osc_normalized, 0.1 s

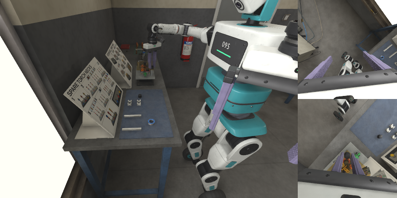R 382 -434 148, 0 0 -100, 86 51 0, 29. L 306 378 323, 0 0 -100, 76 -65 0, 128. Base. Camera 532 523 542, -11 -80 -59, -99 13 1

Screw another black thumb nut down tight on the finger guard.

[0.000, 0.002, 0.002, 0.001, 0.001, 0.315, 0.55, 0.000, 0.000, 0.000, 0.000, 0.000, 0.000, -1.00, 0.000, 0.000, 0.000]
